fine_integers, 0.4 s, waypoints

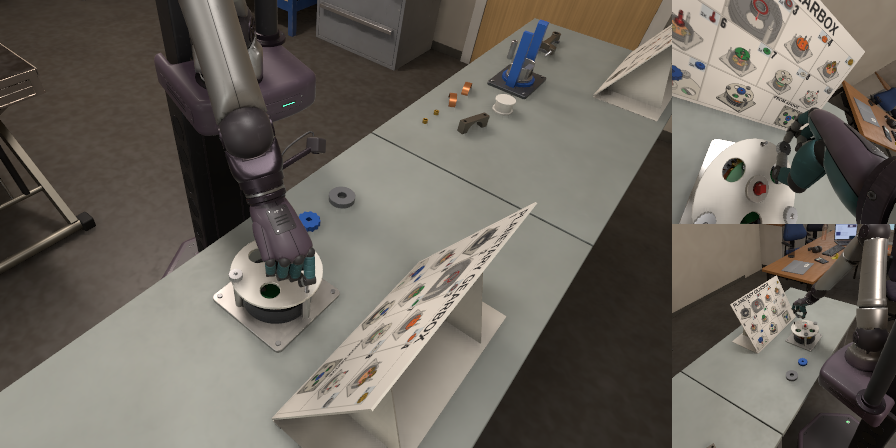R 522 -115 908, 0 0 -100, 100 -3 0, 9, tips 17 30 106, 18 63 108, 6 45 62, -10 43 56, -22 42 51. Base. Camera 941 -363 1518, -56 43 -71, 56 83 7
52223,-11544,90763,22574,21842,-64,880,1735,3008,10645,1766,6265,10832,644,4512,6227,-1011,4329,5589,-2184,4200,5117,0,0,0

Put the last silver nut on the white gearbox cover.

53358,-9849,88616,22162,22275,49,0,1727,3587,10356,1892,5511,10502,646,4430,6282,-1041,4273,5604,-2116,4113,5196,-9,-6,-2
